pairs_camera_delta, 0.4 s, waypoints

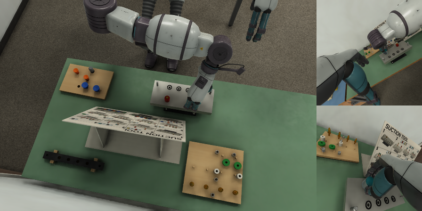R 162 -16 931, 4 36 93, -64 73 -26, 25, tips 19 35 153, 33 82 154, 8 79 154. L 347 -310 816, 3 36 93, 19 -92 35, 119, tips 21 14 152, 30 -130 154, 6 -130 154. Base. Camera 1772, -3 -36 -93

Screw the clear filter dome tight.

R: position x=-1 y=+3 z=+0 rotation rx=+0.1 ry=+1.4 rz=+3.9 grip=-15 thumb thumb_x=+7 thumb_y=+18 thumb_z=-4 index index_x=-1 index_y=-3 index_z=+0 middle middle_x=+1 middle_y=-3 middle_z=-2 | L: position x=+0 y=+2 z=+0 rotation rx=+0.1 ry=+0.0 rz=+0.0 | base forward=+0 left=+0 turn_left=+0.0
